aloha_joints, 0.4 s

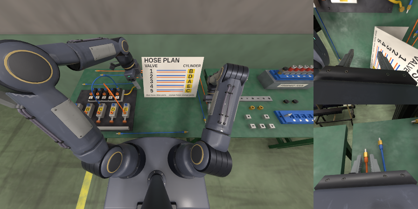R joints 11 62 -24 70 -15 90 -16, 377 -398 24, -77 0 -64, 0 100 0, 22. L joints -14 26 -1 92 -4 64 -79, 470 103 235, -2 -27 -96, 100 -7 0, 66. Torso joints 568. Base. Head 0 60. Camera 40 -1 714, 50 0 -87, 0 -100 0
[-0.245, 0.451, -0.016, 1.607, -0.070, 1.118, -1.382, 0.60, 0.194, 1.085, -0.424, 1.216, -0.254, 1.574, -0.284, 0.20, 0.568, 0.000, 0.000, 0.000, -0.001, 1.047]

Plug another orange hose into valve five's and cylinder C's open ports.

[-0.245, 0.451, -0.016, 1.607, -0.070, 1.118, -1.382, 0.60, 0.200, 1.096, -0.423, 1.220, -0.253, 1.558, -0.282, 0.00, 0.568, 0.000, 0.000, 0.000, -0.001, 1.047]
